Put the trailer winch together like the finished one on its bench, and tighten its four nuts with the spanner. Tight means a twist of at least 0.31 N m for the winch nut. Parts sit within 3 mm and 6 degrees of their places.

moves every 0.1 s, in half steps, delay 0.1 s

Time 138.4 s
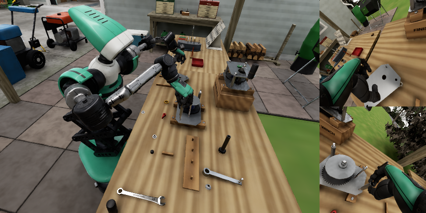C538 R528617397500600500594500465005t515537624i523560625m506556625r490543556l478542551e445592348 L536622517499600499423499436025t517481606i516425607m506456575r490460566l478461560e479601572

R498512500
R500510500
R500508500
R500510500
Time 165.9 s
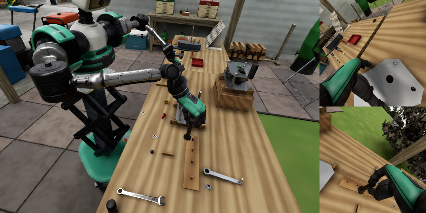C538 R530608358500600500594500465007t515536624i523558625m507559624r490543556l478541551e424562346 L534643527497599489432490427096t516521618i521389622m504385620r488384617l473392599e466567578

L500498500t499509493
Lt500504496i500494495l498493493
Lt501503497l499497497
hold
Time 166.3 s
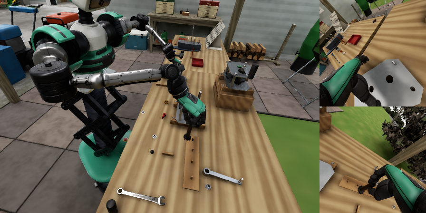C538 R530608358500600500594500465007t515536624i523558625m507559624r490543556l478541551e424562346 L534643527497599489432490427096t515533610i521373610m504372611r487373607l470378587e466567578

Lt500501499
Rt503512497m500497499
L498500500
L496500497502502500500t500501499i500499499m500499499r500499499l500499499
L493498495506502499500
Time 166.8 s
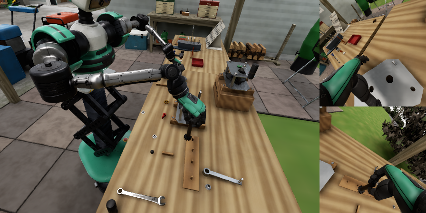C538 R530608358500600500594500465008t515535624i523558625m507559624r490543556l478541551e424562346 L534643527497599489432490427096t515534609i521373610m504372611r487373607l470377586e466567578

L490498490509504498500t500501499i500499499m500499499r500498499
L486498485511504498500i500499499l500499499
L486498485511504498500
L488504488511504498500e514504492
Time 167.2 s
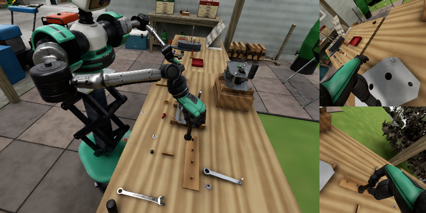C538 R530608358500600500594500465008t515535624i523558625m507559625r490543556l478541551e424562346 L531643525498600495430495429096t515534608i521372609m504371610r487370606l470376585e469566576

L491510492
L494514497
Rt504513496 L500510498500500498500
L500510500
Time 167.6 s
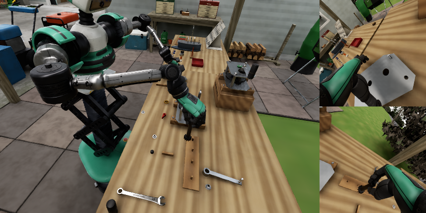C538 R531608358500600500594500465008t515535624i523558625m507559625r490543556l478541551e424563346 L530645524499600499429499430096t515534608i521371608m504371610r487370606l470376584e470567575

L500506500e500508498
L498504502
L498502502
hold
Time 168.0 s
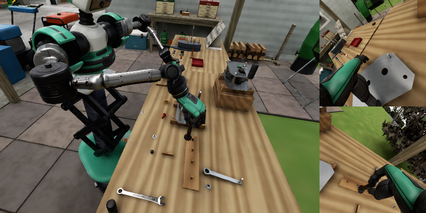C538 R530608358500600500594500465008t515535624i523558625m507558625r490543556l478541551e424563346 L530646524499600499429499430096t515534608i521371608m504371610r487370606l470376584e470568575

hold
L500500500
L500504500
L500506502
L500508502
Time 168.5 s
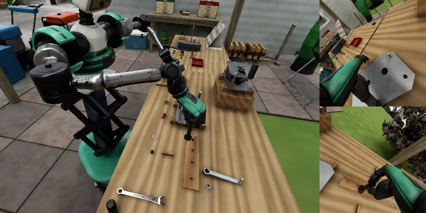C538 R530608358500600500594500465008t515535624i523558625m507558625r490543556l478541551e424563346 L530647524500600499429499430096t515534608i521371608m504371610r487370606l470376584e471568575

L500508502
L500510500
L500510500
L498510500
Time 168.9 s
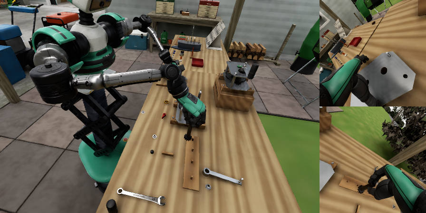C538 R530608358500600500594500465008t515535624i523558625m507558625r490543556l478541551e424563346 L530649524500600499429499430096t515535608i521371608m504371610r487370606l470376584e471569575

L498508500
L500508500
L500506500
L500506500t501500500
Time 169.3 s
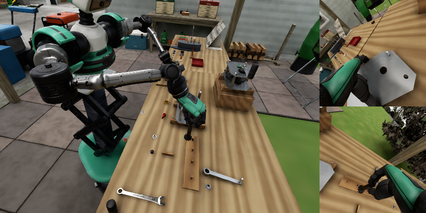C538 R530608358500600500594500465008t515535624i523558625m507558625r490543556l478541551e424563346 L530651524500600499429499430096t514535607i521371608m504371610r487370606l470376584e472569574

L500506502t501500500
L500506502
L500506502
L500506500
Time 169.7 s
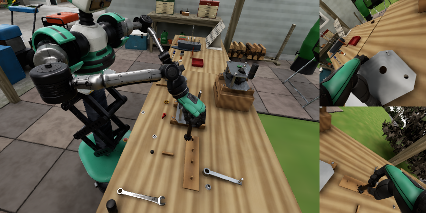C538 R530608358500600500594500465008t515535624i523558625m507558625r490543556l478541551e424563346 L530652524499600499429499430096t515536607i521371608m504371610r487370606l470376584e472569574

L500506500t500499501
hold
L500500500500500500500
Lt500498501
hold
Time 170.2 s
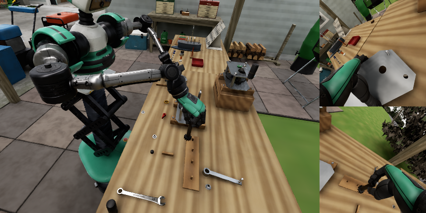C538 R530608358500600500594500465008t515535624i523558625m507558625r490543556l478541551e424563346 L530652524499600499429499430096t515536607i521371608m504371609r487370606l470376584e472569574

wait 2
Lt501498502
hold
L500498502
L500494502
L500484500t500498502
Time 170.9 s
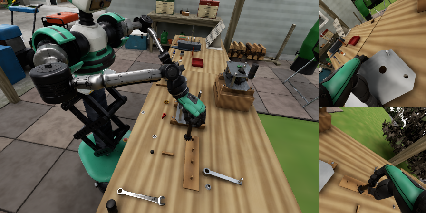C538 R530608358500600500594500465008t515535624i523558625m507558625r490543556l478541551e424563346 L530652524499600499429499430096t516536607i521371608m504371610r487370606l470376584e472569574

L500474500
L502464500
L502454500t500500499
L507450495t500501499
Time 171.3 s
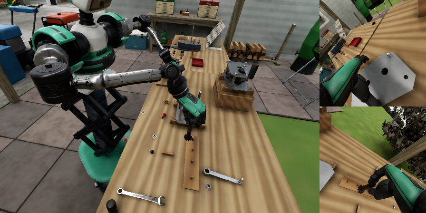C538 R530608358500600500594500465008t515535624i523558625m507558625r490543556l478541551e424563346 L530646524499600499429499430096t515534609i521371608m504371610r487370606l470376584e470569575

L516454489502498500500
L530464483502496500500
L541472477500494500500
L545476476500492500500
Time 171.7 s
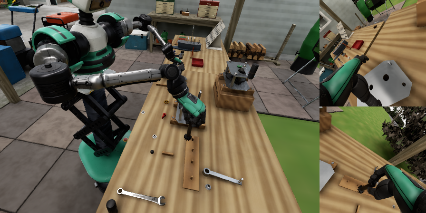C538 R530608358500600500594500465008t515535624i523558625m507558625r490543556l478541551e424563346 L534637521499600500430499428096t515535608i521371608m504371610r487370606l470376584e472567574

L543478475500492500500
L538480481
L531484485500496500500
Rt502513496m500498500 L522488490
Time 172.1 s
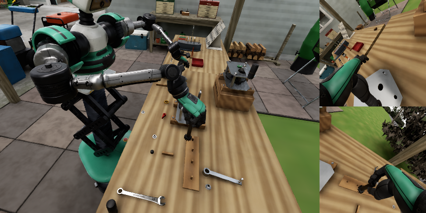C538 R530608358500600500594500465008t515535624i523558625m507558625r490543556l478541551e424563346 L543633517499600499434499425096t515535608i521371608m504371610r487370606l470376584e479564568

L514494492
L507496497
hold
hold
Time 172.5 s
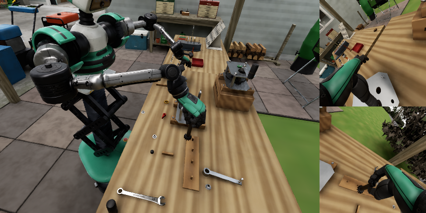C538 R530608358500600500594500465008t515536624i523558625m507559625r490543556l478541551e424563346 L546632515499600500434499425096t515535608i521371608m504371610r487370606l470376584e482563566

hold
hold
L498500500500498500500t500497503i499504504m500511504r500504502
Lt501491508i497512510m500547504r500532510l501512511
Lt502484512i495519513m501574484r501573496l504547521
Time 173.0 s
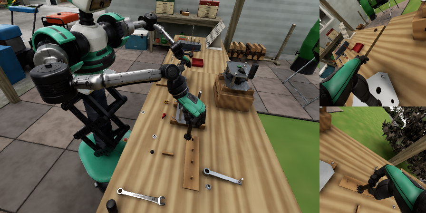C538 R530608358500600500594500465008t515536624i523558625m507559625r490543556l478541551e424563346 L546632515499600499435499424096t515533610i520374611m504379612r487374608l470376585e482563566

L500498500t503482511i496518511m502565465r502578468l508577500
Lt499486507m502535464r502550452l508567463
Rt504513496m500497499 Lr501517466l504534458
Lt499497501m501503492r501503487l501506474
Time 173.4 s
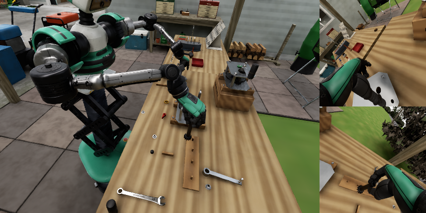C538 R530608358500600500594500465008t515536624i523558625m507559625r490543556l478541551e424563346 L546632515499600499435499424075t516513622i516393623m506455579r489459574l478460574e482563565

Lt499500500m500501497r501500496l501500496
L500500500t499499501i499502501l501500498
Ll501500498
L502502500t500495501i500504501
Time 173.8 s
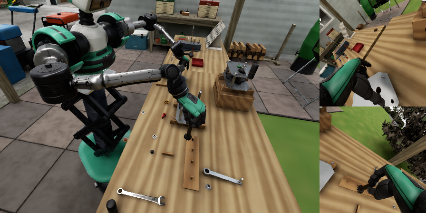C538 R530608358500600500594500465008t515535624i523558625m506558625r490543556l478541551e424563346 L546632515499600499435499424072t515512623i515395624m506456575r490460566l479461561e482563565

L502504498i500503501l500500499
L504504499t500493501i500505501
L504504499t500494501i500502500
L506504499t500491500i500506499
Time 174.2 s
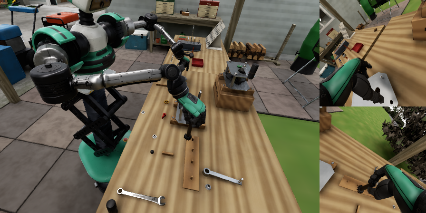C538 R530608358500600500594500465008t515535624i523558625m506558625r490543556l478541551e424563346 L547633515499600500435499424061t515505624i515402626m506456574r490460566l479461560e483563565

L509506498t500489500i500509500
L509508498t500490500i500510500
L509508498t500489500i500511500
L509508498t500490500i500510500
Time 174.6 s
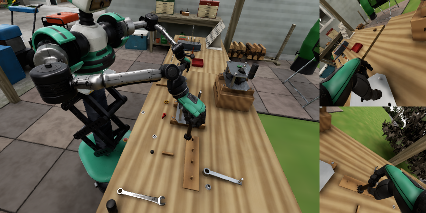C538 R530608358500600500594500465008t515535624i523558625m507558625r490543556l478541551e424563346 L548634515499600499435499424041t515491625i515415626m506456574r490460566l479461560e484564563

L509510498t500491500i500510500
L506512499t500491500i500512500
L502518498t500491500i500512500
L502524500t500491500i500506500
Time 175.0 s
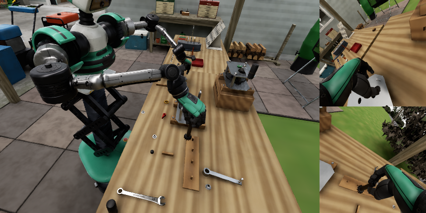C538 R530608358500600500594500465008t515535624i523558625m507558625r490543556l478541551e424563346 L550637514499600500435499424024t515481625i515427626m506456574r490460566l479461560e485564562

L500524500t500497500i500505500
L500518500t500496500i500504500
L500512500t500495499i500507499l500500499
L500508502t500499500i499502500
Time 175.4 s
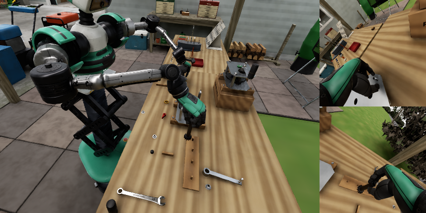C538 R530608358500600500594500465008t515535624i523558625m507558625r490543556l478541551e424563346 L550641514499600500435499424013t515473625i515435626m506456574r490460566l479461560e486565561

Lt500499500
L498500500i500498500
Lt500499500
Ll500500501
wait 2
L500500500t500499500i500501500
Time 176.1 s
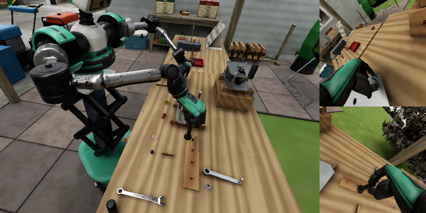C538 R530608358500600500594500465008t515535624i523558625m506558625r490543556l478541551e424563346 L550642514499600499435499424012t515472625i515435625m506456575r490460566l478461560e486566561

L502500500t500497500i500503500
Lt500495499i500505499m500500499r500500499l501500499
L500500500t501488497i501511497m500500497r500500497l501500497
Lt500499500i499500500m501500500r499500500l501500500
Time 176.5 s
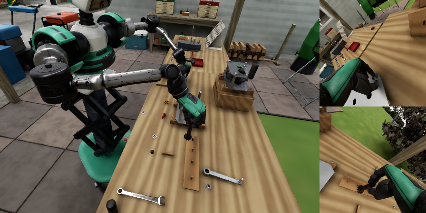C538 R530608358500600500594500465008t515535624i523558625m506558625r490543556l478541551e424563346 L550642514499600499435499424002t515466623i516441624m506456573r490460565l479461559e486566561

Lt500501501i500499501m500500501r500500501l500500501
Lt500501500i500499500
Lt501491497i502510497m500500498r500500498l500499498
Lt502483494i503517494m500500497r500500497l501500497
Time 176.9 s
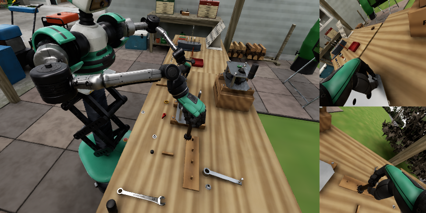C538 R530608358500600500594500465008t515535624i523558625m506558625r490543556l478541551e424563346 L550642514499600499435499424000t516464623i516443624m506456573r490460565l479461559e486566561

Lt501484494i502516494m500500497r500500497l501500497
Lt501486495m500500497r500500497l501500498
Lt501486495m500500497r500500497l500500498
Li503515494m500500497r500500497l500500498
